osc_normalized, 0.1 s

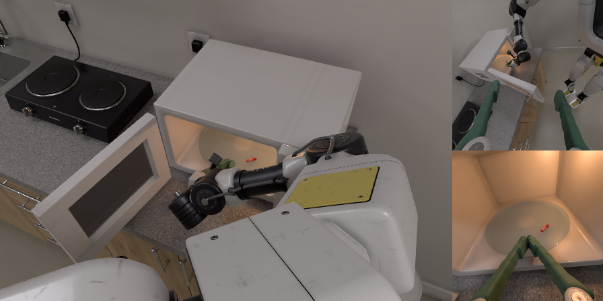R 557 -414 18, 67 -60 -43, -67 -74 0, 0. L 449 100 360, -12 -75 -65, -76 49 -43, 124. Camera -67 -224 830, 63 -19 -75, -34 -94 -5

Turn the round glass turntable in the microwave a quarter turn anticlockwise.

[-0.036, -0.072, 0.000, -0.010, -0.006, -0.015, 1.00, 0.000, 0.000, 0.000, 0.000, 0.000, 0.000, -1.00]
